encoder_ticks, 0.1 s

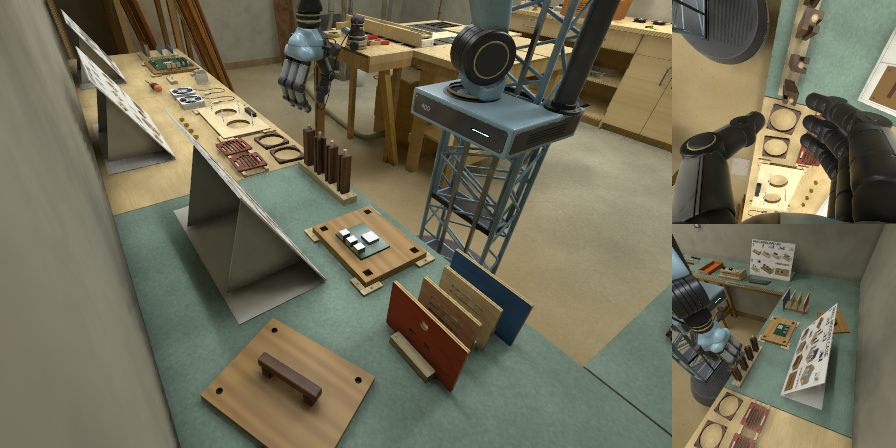R joints 28 10 4 129 -1 41 -36, 489 -186 217, 0 0 -100, 97 23 0, 48, tips 0 -37 176, 30 35 178, 0 35 178, -30 35 178. Torso joints 546. Base. Camera 949 692 554, -42 -67 -62, -85 52 2
2361,2162,2098,3510,2037,2519,1643,48,0,-37,176,30,35,178,0,35,178,-30,35,178,546,0,0,2048

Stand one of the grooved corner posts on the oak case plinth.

2349,2167,2089,3521,2038,2503,1714,49,0,-37,176,30,35,178,0,35,178,-30,35,178,546,0,0,2048
